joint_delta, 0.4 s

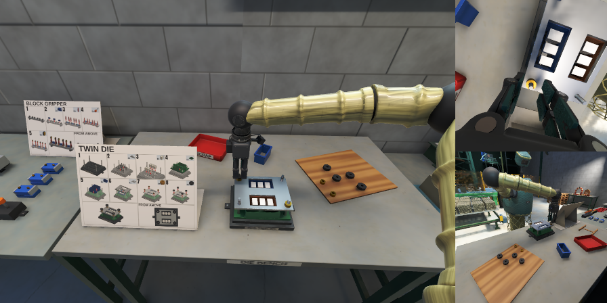R joints 109 34 70 111 -78 -77 -16, 676 -54 147, 0 -1 -100, -100 4 0, 36. Torso joints 638. Base. Camera 136 -1 659, 79 -1 -62, -1 -100 0

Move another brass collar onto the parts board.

R482498487503478521507500 B500500500
